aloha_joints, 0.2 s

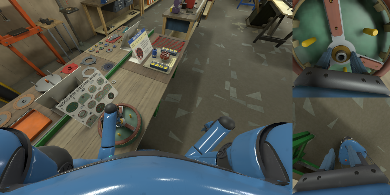R joints 50 -7 120 0 -113 -159, 273 -442 100, 0 0 -100, -94 -34 0, 40. L joints 0 -7 114 0 -107 -78, 389 217 66, 0 0 -100, 98 22 0, 57. Torso joints 789. Base. Camera 102 -1 847, 55 -1 -83, -2 -100 0
[0.006, -0.122, 1.986, 0.001, -1.861, -1.358, 0.60, 0.865, -0.128, 2.101, -0.002, -1.974, -2.779, 0.43, 0.789, 0.000, 0.000, 0.000]

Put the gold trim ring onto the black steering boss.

[0.006, -0.124, 1.987, 0.001, -1.859, -1.358, 0.75, 0.866, -0.129, 2.102, -0.002, -1.974, -2.779, 0.43, 0.789, 0.000, 0.000, 0.000]
